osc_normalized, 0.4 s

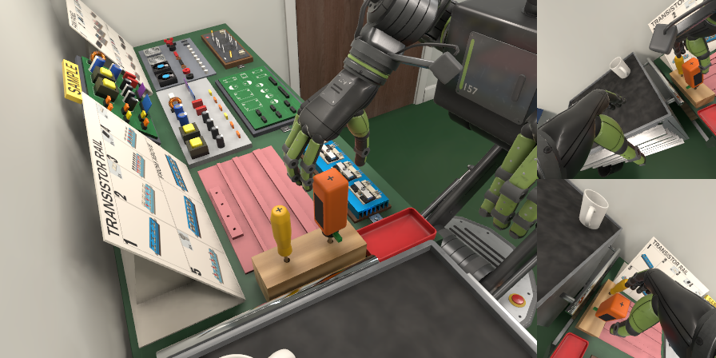R 555 78 1045, 0 0 -100, 100 -6 0, 78, tips 15 0 125, 20 92 126, 4 95 125, -12 94 122, -28 96 107. L 458 289 1124, 0 0 -100, -100 0 0, 96, tips 15 12 123, 21 -106 124, 4 -106 125, -13 -107 122, -28 -104 102. Base. Camera 814 425 1431, -30 -67 -68, -87 49 -10

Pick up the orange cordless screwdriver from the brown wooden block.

[0.004, 0.009, -0.293, 0.003, 0.001, -0.010, -0.28, 0.001, 0.035, -0.001, 0.001, -0.034, 0.006, 0.000, -0.052, -0.002, 0.000, -0.041, 0.000, 0.000, -0.048, 0.014, 0.000, 0.000, 0.000, 0.000, 0.000, 0.000, -1.00, 0.000, 0.000, 0.000, 0.000, 0.000, 0.000, 0.000, 0.000, 0.000, 0.000, 0.000, 0.000, 0.000, 0.000, 0.000, 0.000, 0.000, 0.000]
